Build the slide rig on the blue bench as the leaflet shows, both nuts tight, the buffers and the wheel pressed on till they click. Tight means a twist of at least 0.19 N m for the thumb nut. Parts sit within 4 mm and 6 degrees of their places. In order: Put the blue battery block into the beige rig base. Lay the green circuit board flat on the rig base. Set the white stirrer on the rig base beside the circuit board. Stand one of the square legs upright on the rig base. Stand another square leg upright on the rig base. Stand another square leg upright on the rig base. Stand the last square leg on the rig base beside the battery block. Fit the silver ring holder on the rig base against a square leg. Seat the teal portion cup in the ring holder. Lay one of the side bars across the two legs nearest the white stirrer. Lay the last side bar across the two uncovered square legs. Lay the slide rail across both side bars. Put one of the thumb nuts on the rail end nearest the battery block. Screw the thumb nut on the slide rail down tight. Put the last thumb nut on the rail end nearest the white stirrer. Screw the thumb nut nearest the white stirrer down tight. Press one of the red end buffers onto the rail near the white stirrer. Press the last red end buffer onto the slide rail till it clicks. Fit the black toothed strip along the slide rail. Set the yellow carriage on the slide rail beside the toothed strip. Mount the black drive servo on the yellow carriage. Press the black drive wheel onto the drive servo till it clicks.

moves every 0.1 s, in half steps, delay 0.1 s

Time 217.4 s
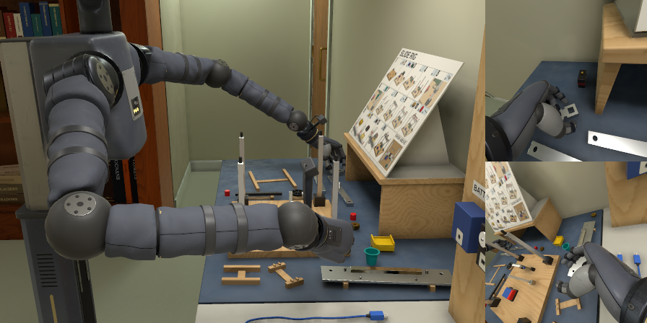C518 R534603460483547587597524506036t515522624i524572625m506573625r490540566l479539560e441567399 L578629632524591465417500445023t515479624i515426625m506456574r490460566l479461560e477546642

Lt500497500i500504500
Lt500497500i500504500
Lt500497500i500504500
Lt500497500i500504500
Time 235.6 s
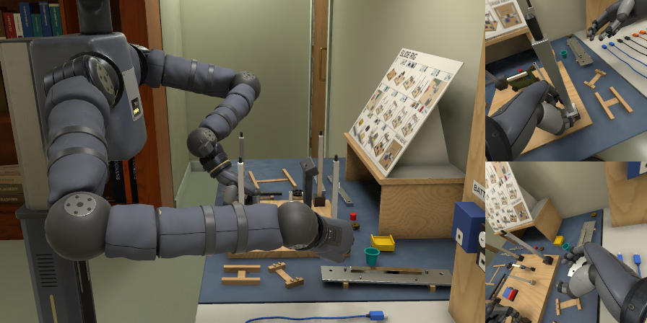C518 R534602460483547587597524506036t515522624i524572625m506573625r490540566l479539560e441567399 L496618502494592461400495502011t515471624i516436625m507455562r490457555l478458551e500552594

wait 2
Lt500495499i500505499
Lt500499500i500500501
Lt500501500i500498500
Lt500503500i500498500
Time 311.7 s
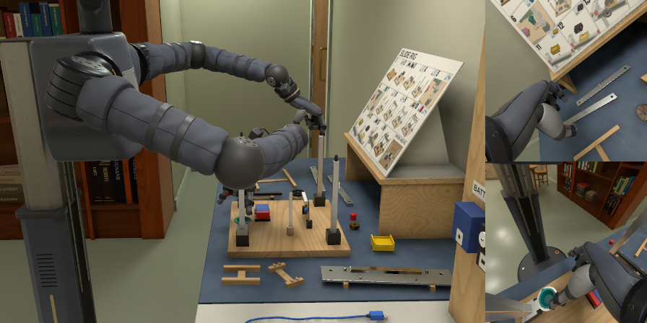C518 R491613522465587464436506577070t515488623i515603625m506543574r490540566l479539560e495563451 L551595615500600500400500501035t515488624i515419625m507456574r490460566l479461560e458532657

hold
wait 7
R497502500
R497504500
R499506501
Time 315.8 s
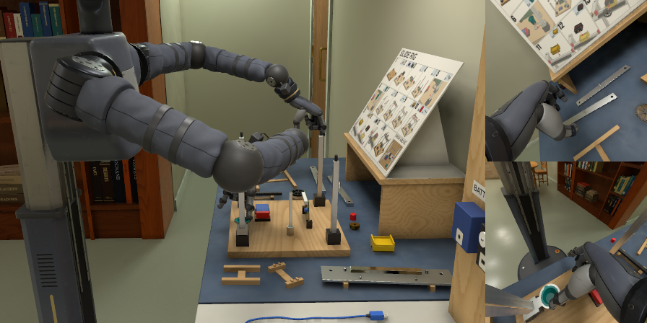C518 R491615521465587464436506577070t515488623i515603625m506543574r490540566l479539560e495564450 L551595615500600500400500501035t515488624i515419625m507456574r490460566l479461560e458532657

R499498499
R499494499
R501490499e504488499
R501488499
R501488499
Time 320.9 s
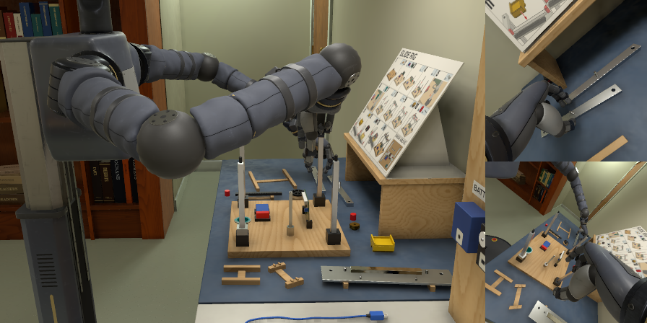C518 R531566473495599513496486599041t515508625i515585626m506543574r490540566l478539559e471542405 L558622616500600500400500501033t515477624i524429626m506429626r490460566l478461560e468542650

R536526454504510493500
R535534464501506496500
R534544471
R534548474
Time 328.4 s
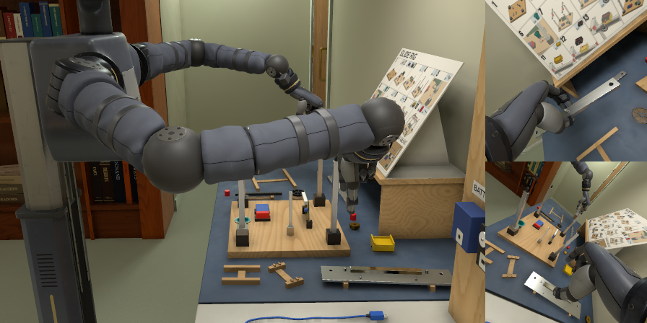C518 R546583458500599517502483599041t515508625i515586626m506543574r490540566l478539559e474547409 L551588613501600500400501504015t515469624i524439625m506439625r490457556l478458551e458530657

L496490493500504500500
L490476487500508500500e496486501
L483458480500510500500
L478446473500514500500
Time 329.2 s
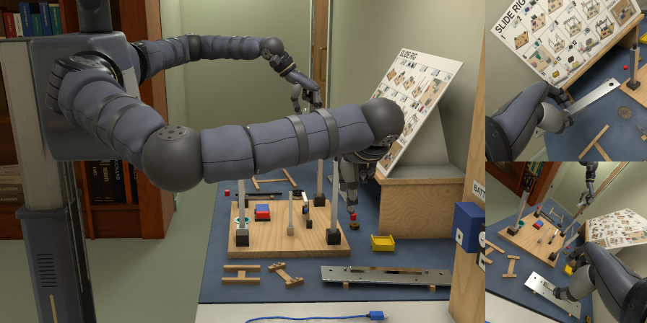C518 R546583459500599517502483599041t515508625i515586626m506543574r490540566l478539559e474547409 L545571604500600500402500520015t515469624i524439625m506439625r490457556l478458551e457525658

L480462461500520500500
L481478451500524500500
L485486444500528500500
L485488444499528501500e520488488
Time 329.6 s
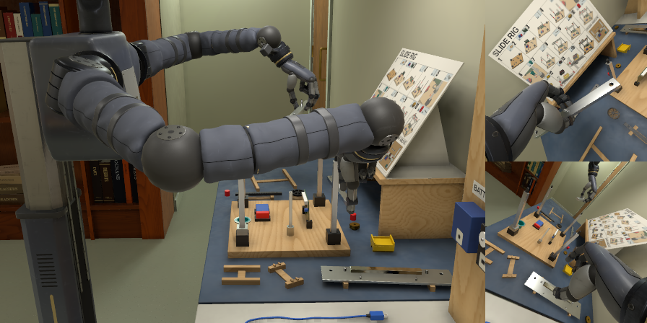C518 R546582459501599517502483599041t515508625i515586626m506543574r490540566l478539559e474547409 L541565594500600500407500537015t515469624i524439625m506439625r490457556l478458551e459524656

L484490442499526501500
L482490444500526500500
L479488444500528500500
L481488445500528500500
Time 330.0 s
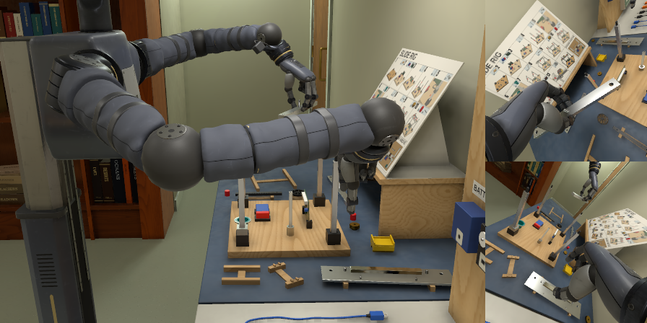C518 R546583458501599517502483599041t515508625i515586626m506543574r490540566l478539559e474547409 L538563582500600500417500555015t515469624i524439625m506439625r490457556l478458551e463522654

L482490447500528500500
L482492447500526500500
L482492447499526501500e522492483
L482492449499528501500e522492483
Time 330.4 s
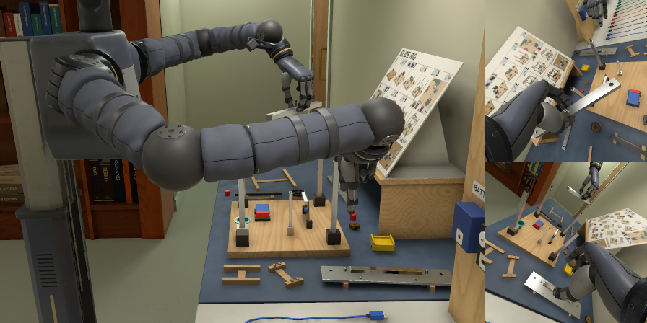C518 R546583459501599517502483599041t515508625i515586626m506543574r490540566l478539559e474547409 L534561570500600500430500571015t515469624i524439625m506439625r490457556l478458551e469521650

L484492448499528499500e525494480
L484494445499526499500
L485500441500522500500
L489504437500520500500
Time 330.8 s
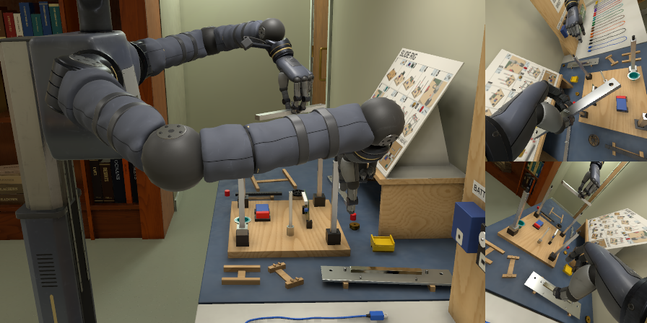C518 R546582459501599517502483599041t515508625i515586626m506543574r490540566l478539559e474547409 L530560558500600500445500584015t515469624i524439625m506439625r490457556l478458551e475520645

L489506437500522500500
L486504437499522501500t502485495m499510496
L486504437500520500500e535496458
L489504437500520500500e533496457
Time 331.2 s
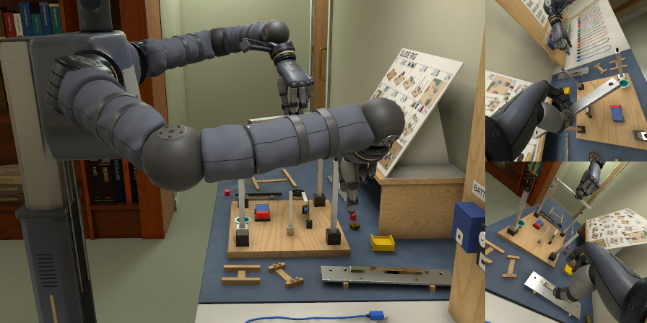C518 R546583459500599517502483599041t515508625i515586626m506543574r490540566l478539559e474547409 L528562544500600500459500591015t516469624i524439625m506440625r490457556l478458551e483520636

L489502439500520500500e533500457
L486500439499520499500e531502457
L488500441499520499500e529500456
L489500439500522500500e529502453
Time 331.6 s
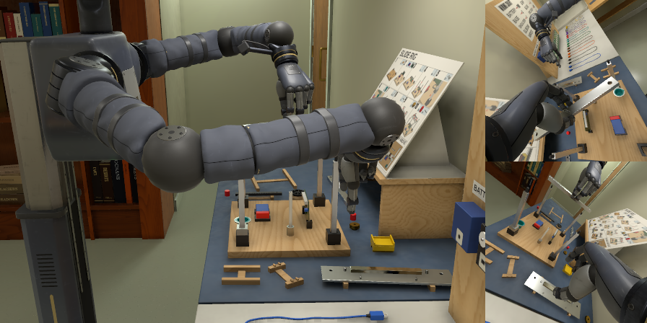C518 R546583458500599517502483599041t515508625i515585626m506543574r490540566l478539559e474547409 L526562530500600500474500597015t516469624i524439625m506440625r490457556l478458551e490521627

L491500438500522500500e530502446
L491504435500520500500e528506446
L491504435500520500500e525506446
L489504439499520501500e523508445
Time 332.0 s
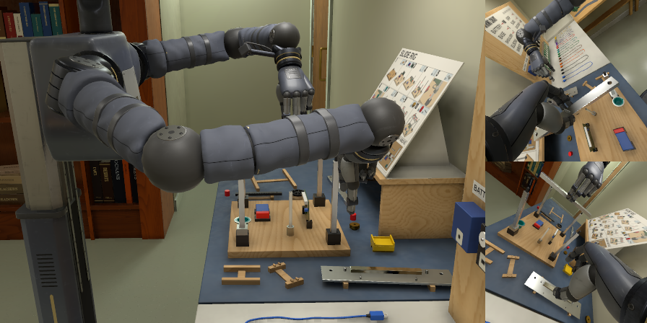C518 R546583458500599517502483599041t515508625i515586626m506543574r490540566l478539559e474547409 L524563516500600500490499599015t516469624i524439625m506440625r490457556l478458551e496521614

L491514444497516500500t500484495e519512449
L492524448499512499500
L495526453500510500500
L497520460500508500500
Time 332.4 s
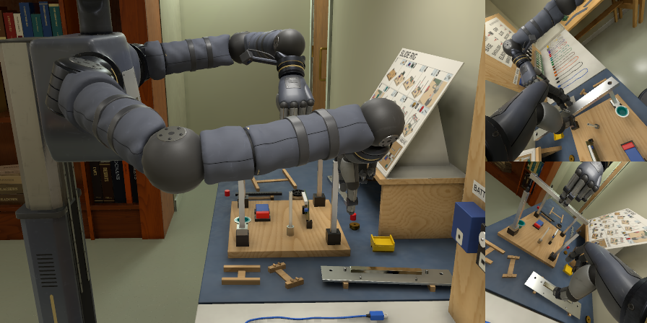C518 R546583458501599517502483599041t515508625i515586626m506543574r490540566l478539559e474547409 L522567504499600500500500600015t516469624i524439625m506440625r490457556l478458551e500524603

L500514472500506500500
L500508483499504499500
L500502492499502499500
hold
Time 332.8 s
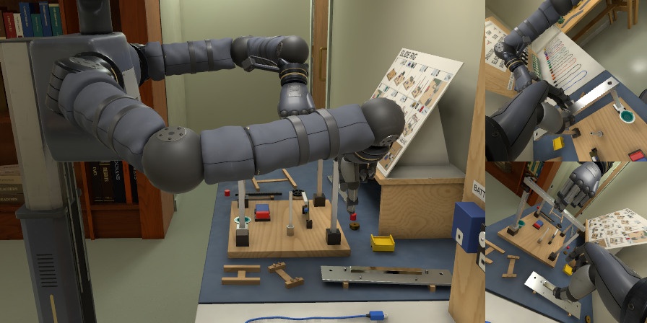C518 R546583458501599517502483599041t515508625i515586626m506543574r490540566l478539559e474547409 L522569500500600500504500600015t516469624i524439625m506440625r490457556l478458551e501526599

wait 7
L499500499
L500500497497502500500
L500502497
hold
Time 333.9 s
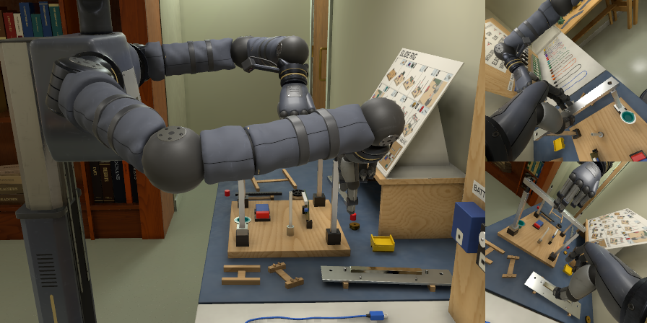C518 R546583458500599517502483599041t515508625i515585626m506543574r490540566l478539559e474547409 L522569499500600499505501600015t516469624i524439625m506440625r490457556l478458551e501527599

L500502500499502499500
hold
L499500499
hold
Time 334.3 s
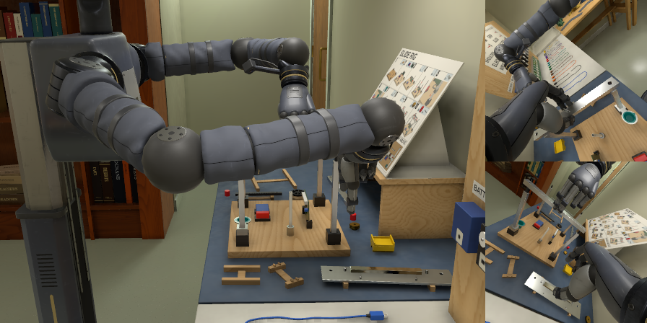C518 R546583458500599517502483599041t515508625i515586626m506543574r490540566l478539559e474547409 L522570499500600498506502600015t516469624i524439625m506440625r490457556l478458551e501527599

hold
hold
L500500500499500501500t499484495
hold
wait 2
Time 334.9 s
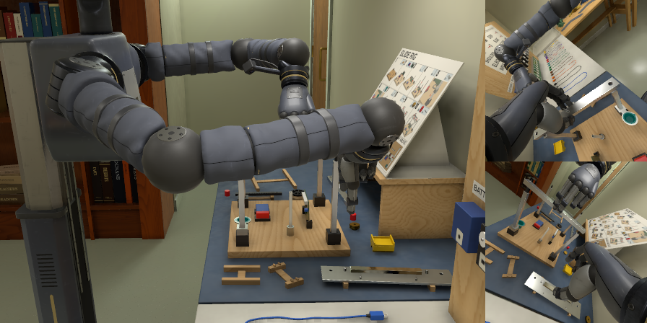C518 R546583458500599517502483599041t515508625i515586626m506543574r490540566l478539559e474547409 L522570499500600497506503600015t515469624i524439625m506440625r490457556l478458551e501528599

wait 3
L499498501500498500500
hold
hold
L500500503
hold
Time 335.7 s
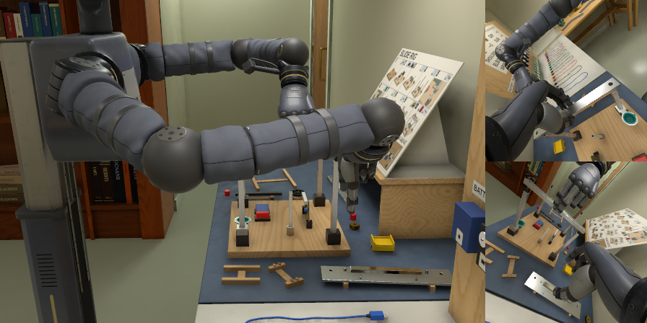C518 R546583458500599517502483599041t515508625i515586626m506543574r490540566l478539559e474547409 L522570499500600497505503600015t515469624i524439625m506440625r490457556l478458551e501528599

hold
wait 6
L500498500500498500500
L500500497
hold
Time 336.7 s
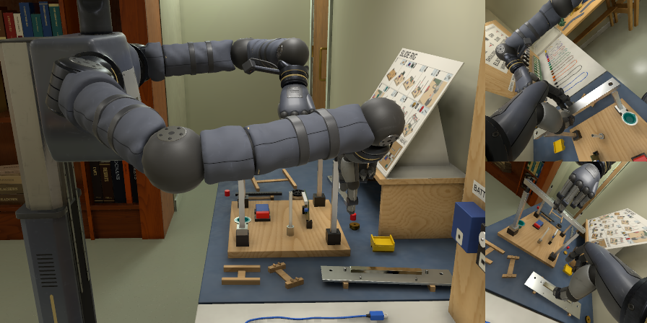C518 R546583458500599517502483599041t515508625i515586626m506543574r490540566l478539559e474547409 L522570499500600497504503600015t515469624i524439625m506440625r490457556l478458551e501527599

L499502499
L500502500t501485496m500510495
L499504501
L499504501
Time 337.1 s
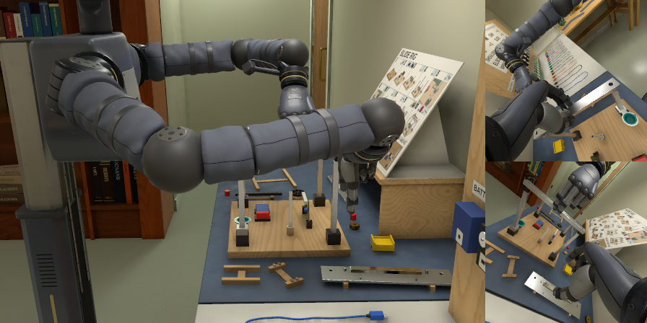C518 R546583458500599517502483599041t515508625i515586626m506543574r490540566l478539559e474547409 L522571499500600497504503600015t515470624i524440625m506440625r490457556l478458551e501528599

hold
L500502500
hold
L500502500
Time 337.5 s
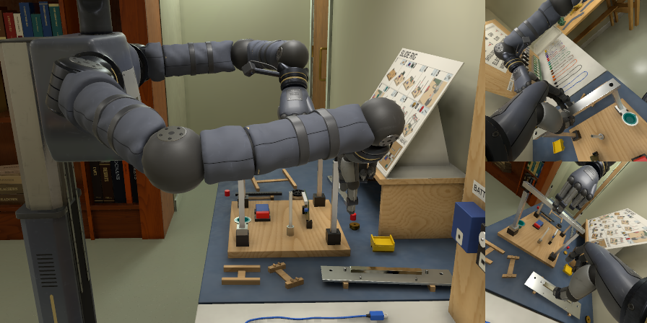C518 R546583458500599517502483599041t515508625i515586626m506543574r490540566l478539559e474547409 L522571499500600497504503600015t515470624i524440625m506440625r490457556l478458551e501528599

L501502501
Lt501483495m499509496
hold
L499500501
hold
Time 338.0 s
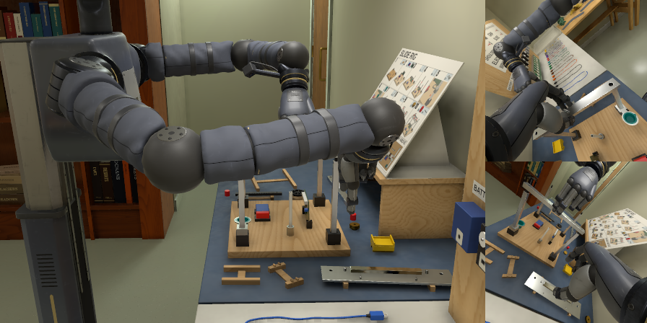C518 R546583458500599517502483599041t515508625i515586626m506543574r490540566l478539559e474547409 L523572499500600497504503600015t515470624i524440625m506440625r490457556l478458551e501529599

hold
L500500500
L499502499
L499504499
L500506500
L501506501
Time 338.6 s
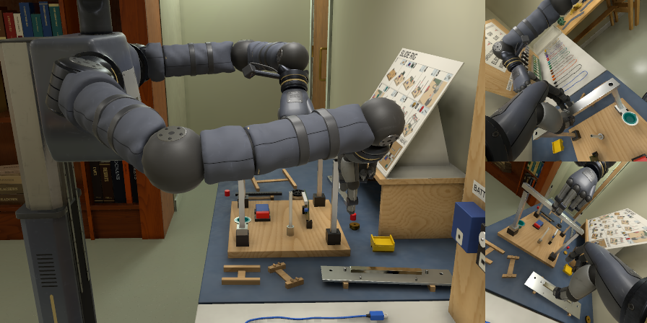C518 R546583458500599517502483599041t515508625i515586626m506543574r490540566l478539559e474547409 L522573499500600497504503600015t515470624i524440625m506440625r490457556l478458551e501529599

L500506500
L499504501
L497502500
L500502500
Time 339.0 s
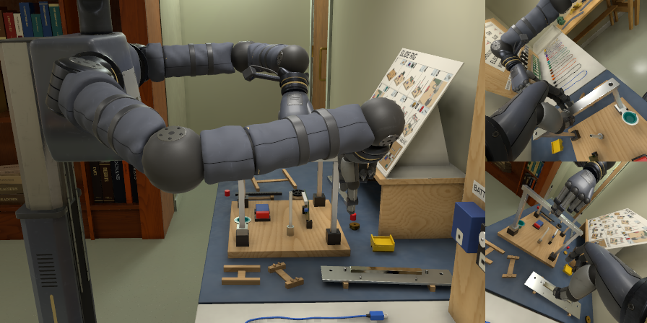C518 R546583458500599517502483599041t515508625i515586626m506543574r490540566l478539559e474547409 L522574499500600497504503600015t515470624i524440625m506440625r490457556l478458551e501530599

L500502500
hold
hold
L500502500t500491498i499503499m500504498
L499504501t500501500i500501500m500501500
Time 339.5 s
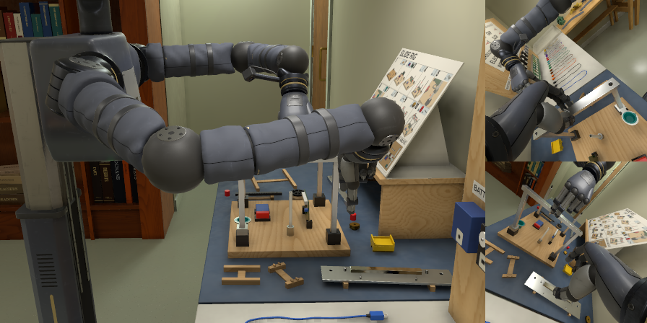C518 R546583458501599517502483599041t515508625i515586626m506543574r490540566l478539559e474547409 L522574499500600497504503600015t515470624i524440625m506440625r490457556l478458551e501530599

L497504500t500502500i500499500m500499500
Lt500502500i500497500m500497500
Lt500503500i500496500m500496500
Lt500507500i500492500m500491500r500501502l500501501
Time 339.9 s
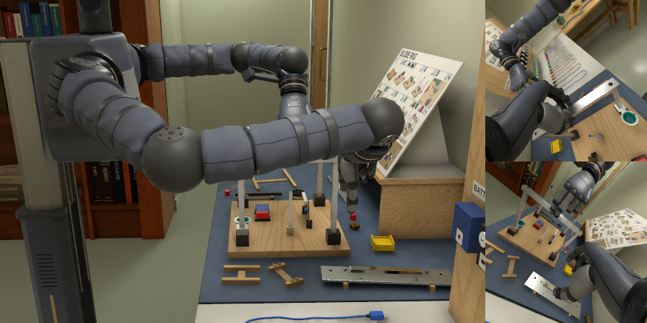C518 R546583458500599517502483599041t515508625i515586626m506543574r490540566l478539559e474547409 L522575499500600497504503600020t515473625i524437625m506438625r490457556l478458551e501530599

Li500491500m500490500r500501504l501502505
Ll500501503
Lr500501506l501502503
Ll501502503
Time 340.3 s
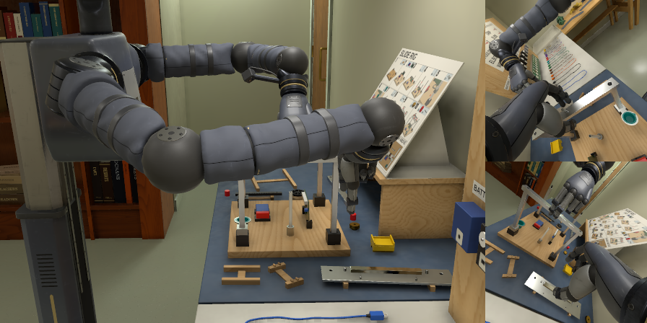C518 R546583458500599517502483599041t515508625i515586626m506543574r490540566l478539559e474547409 L522575499500600497504503600037t515479625i524428625m506428625r490459560l478460555e501530599

Lr500501505
Lr500500502
Lr500500501l500500501
Lr500500501
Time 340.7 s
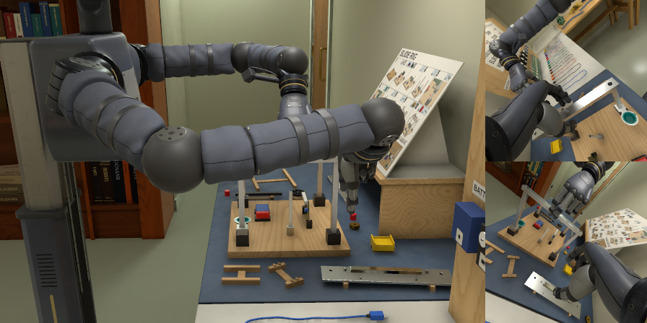C518 R546583458501599517502483599041t515508625i515586626m506543574r490540566l478539559e474547409 L522575499500600497504503600038t515480625i524428625m506427625r490460566l479462558e501530599

Ll500499501
L500496500
L500490500l500499501e500486500
L500482500
L500474500
L500472500
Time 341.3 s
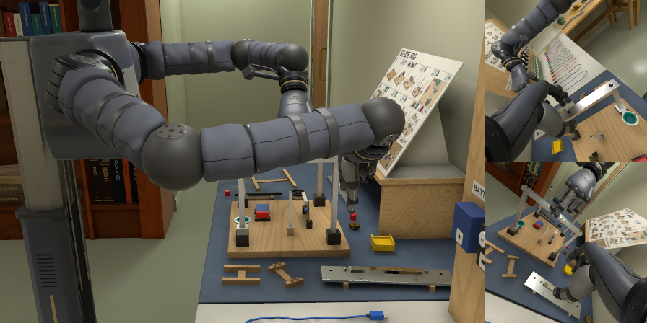C518 R547582458501599517502483599041t515508625i515586626m506543574r490540566l478539559e474546409 L522573499500600497504503600038t515480625i524428625m506427625r490460566l479461559e501528599

L500472500
L500478500
L500484500
hold
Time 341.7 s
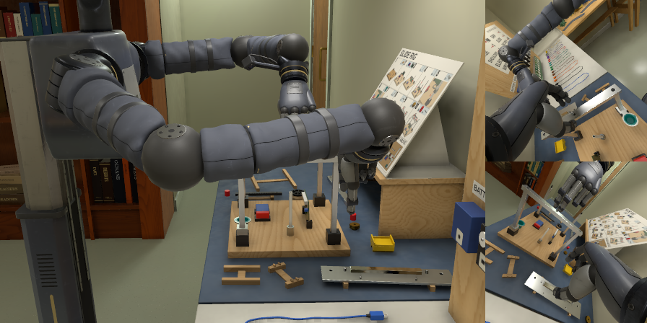C518 R546583458500599517502483599041t515508625i515586626m506543574r490540566l478539559e474546409 L522567499500600497504503600038t515480625i524428625m506427625r490460566l479461559e501525599

L500496500
hold
hold
L499500501
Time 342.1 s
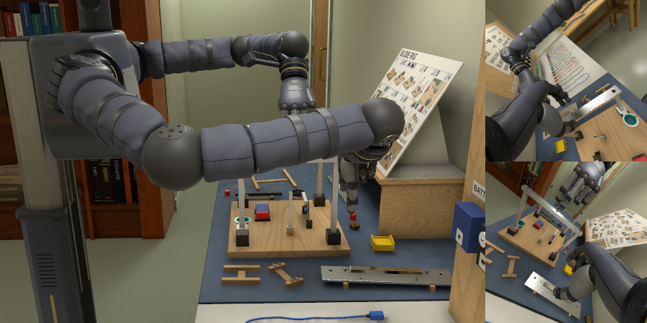C518 R546583458500599517502483599041t515508625i515586626m506543574r490540566l478539559e474546409 L522566499500600497504503600038t515480625i524428625m506427625r490460566l479461559e501525599

L499498510500496500500
L499496524501492499500
L502492544501486499500
L504490565501480501500
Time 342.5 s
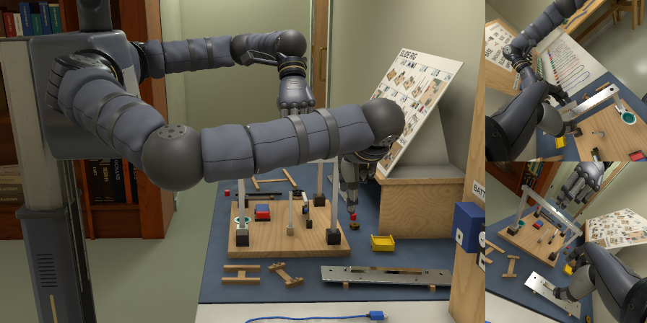C518 R546583458500599517502483599041t515508625i515585626m506543574r490540566l478539559e474546409 L523565504501600498498502600038t515480625i524428625m506427625r490460566l479461559e500524604

L505488578501476501500
L507488579501476501500e471482573
L508486575501476501500e468480567
L508486575501476501500e467484563
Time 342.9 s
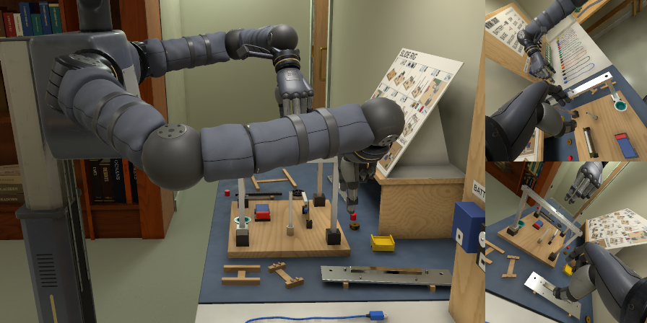C518 R546583459500599517502483599041t515508625i515586626m506543574r490540566l478539559e474547409 L524562521500600499480501598038t515480625i524428625m506427625r490460566l479461559e494521620

L508486575503476500500
L507490571503476500500
L508496572501474501500
L512500573501470501500
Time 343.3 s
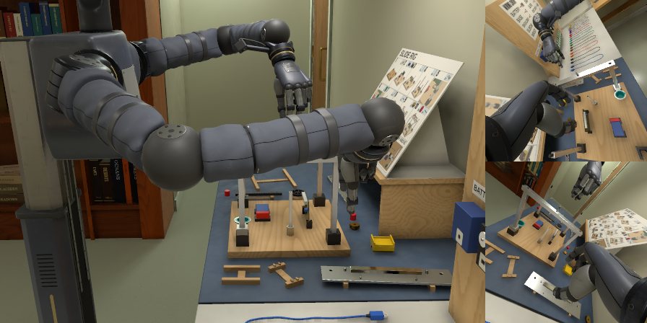C518 R546583458501599517502483599041t515508625i515585626m506543574r490540566l478539559e474547409 L526560537500600500461500592038t515480625i524428625m506427625r490460566l479461559e486519632

L517502572500470500500
L515502571500470500500
L515504571501470501500e461496540
L517504569501468501500e461494537
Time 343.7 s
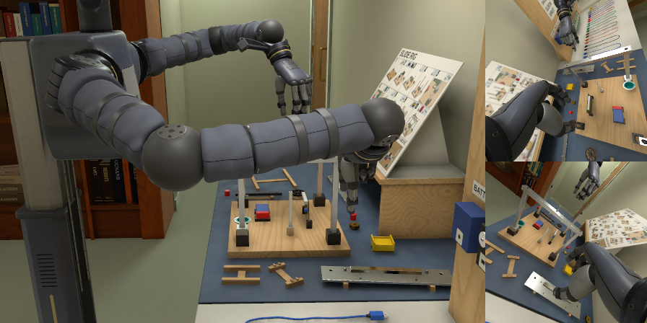C518 R546583459500599517502483599041t515508625i515586626m506543574r490540566l478539559e474547409 L529561553500600500441500581038t515480625i524428625m506427625r490460566l479461559e477519642

L518504568500468500500e462500533
L516506566500470500500e465504530
L515506565501470499500e466504529
L514506566501470499500e466502526
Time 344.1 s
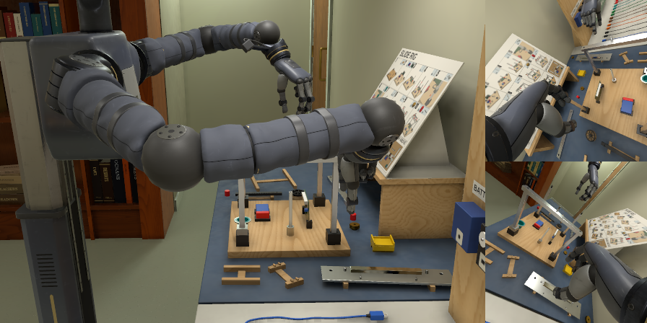C518 R547582458501599517502483599041t515508625i515586626m506543574r490540566l478539559e474546409 L533562567500600499424500564038t515480625i524428625m506427625r490460566l479461559e469520649

L515510565501470501500
L521514562500470500500
L528526555500470500500t500499500
L535542545500472500500
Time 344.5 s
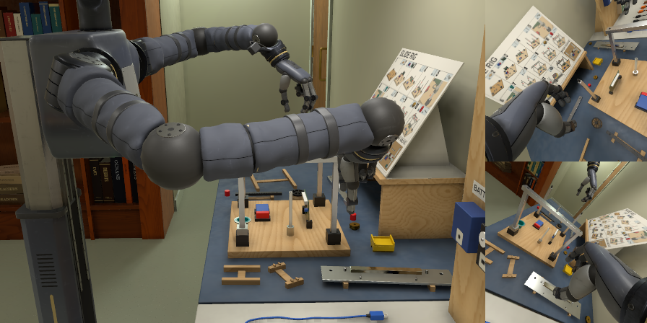C518 R546583458501599517502483599041t515508625i515586626m506543574r490540566l478539559e474546409 L537566581500600499411500545037t515480625i524428625m506427625r490460566l479461559e463522654

L537552539501472499500
L536556538503472500500
L537554536500474500500m500501501
L537552536500474500500
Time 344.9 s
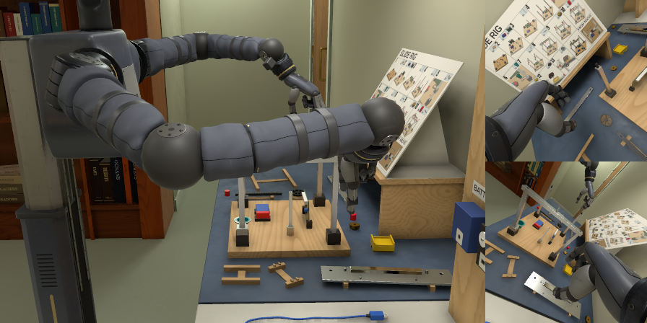C518 R546583458501599517502483599041t515508625i515586626m506543574r490540566l478539559e474546409 L545577589500600499403500526037t515479625i524428625m506427625r490460566l479461559e465526653

L537552536501472499500e514512491
L537554533501474499500e517512488
L534558525500478500500t500499500e521518487
L530564512500484500500e521524484
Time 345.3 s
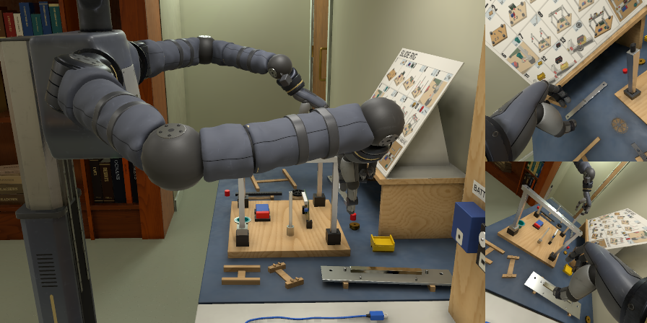C518 R546583458500599517502483599041t515508625i515586626m506543574r490540566l478539559e474547409 L553590596499600500400499507036t515479625i524428625m506428626r490460566l479461559e468529651

L528568505501488499500e524526481
L528574505501488499500e527530478
L526568505500488497500i500501501
L521558504499490499500
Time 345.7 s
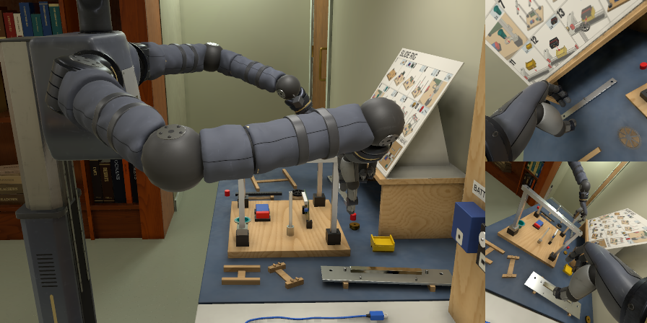C518 R546583458500599517502483599041t515508625i515585626m506543574r490540566l478539559e474547409 L559605597500600500400500498035t515478625i524428625m506428626r490460566l479461559e474535646

L516546504500492500500i500501500
L510534504
L504522501501498499500
L501514499
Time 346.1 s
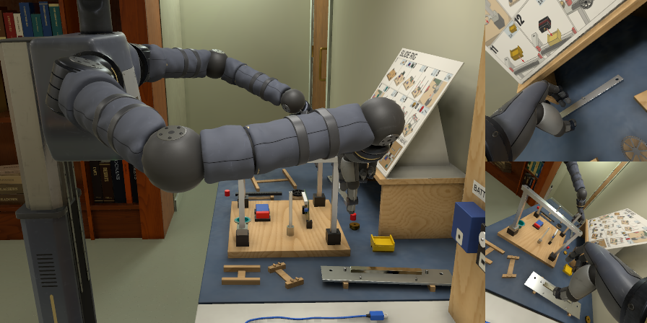C518 R546582458501599517502483599041t515508625i515586626m506543574r490540566l478539559e474547409 L562613598500600500400500494035t515478625i524429625m506428626r490460566l479461559e476539644

L504514499
L506518500
L507522498
L508524500
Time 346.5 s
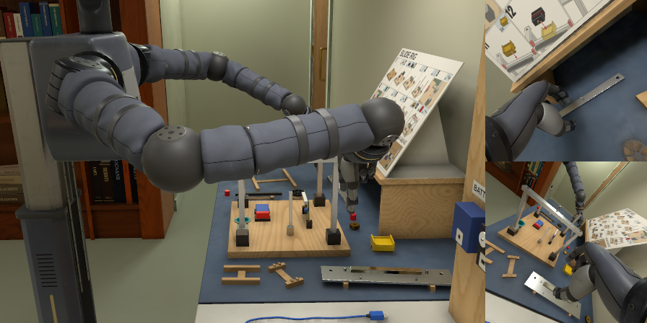C518 R546583458501599517502483599041t515508625i515586626m506543574r490540566l478539559e474547409 L563617598500600500400500494035t515478625i524429625m506428626r490460566l479461559e477542642

L508522500
L510522501
L511520500
L513518498e511504486
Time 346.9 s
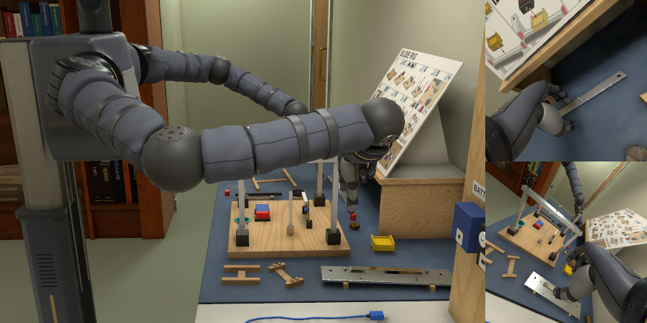C518 R546583458501599517502483599041t515508625i515586626m506543574r490540566l478539559e474547409 L565622598500600500400500494035t515478625i524429625m506428626r490460566l479461559e479544640

L516512498
L520508497
L520506497
L517504494
